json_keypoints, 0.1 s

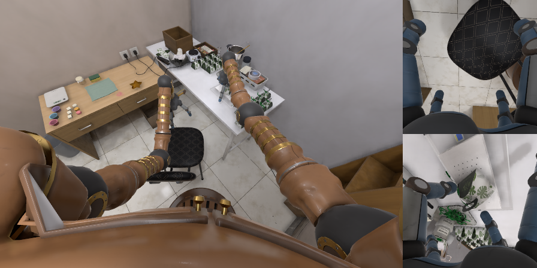R 983 -85 814, 35 -14 -93, 39 92 0, 75, tips 0 -47 179, 142 0 161, 0 47 179, -141 0 162. L 703 283 751, 5 -1 -100, 5 -100 1, 195, tips 0 110 179, 110 0 179, 0 -110 179, -110 0 179. Camera 105 10 1522, 50 7 -86, 13 -99 0
{"right": {"points": [941.2, -68.3, 924.7, 964.9, -129.2, 813.4, 1001.5, -41.6, 813.8], "thumb": [0.0, -47.4, 178.8], "index": [142.3, -0.1, 160.9], "middle": [-0.1, 47.1, 178.7], "ring": [-140.7, -0.1, 162.3]}, "left": {"points": [696.6, 283.8, 871.0, 709.0, 175.1, 752.6, 697.2, 390.2, 749.8], "thumb": [0.0, 109.8, 178.8], "index": [109.8, 0.0, 178.8], "middle": [0.0, -109.9, 178.8], "ring": [-109.8, 0.0, 178.8]}}

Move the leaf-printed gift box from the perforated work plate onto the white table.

{"right": {"points": [941.3, -68.0, 924.0, 964.9, -128.9, 812.7, 1001.6, -41.2, 813.0], "thumb": [0.0, -47.6, 178.7], "index": [145.2, -0.1, 158.2], "middle": [-0.1, 47.6, 178.6], "ring": [-145.6, -0.1, 158.4]}, "left": {"points": [696.7, 283.9, 870.9, 709.1, 175.1, 752.5, 697.3, 390.2, 749.7]}}
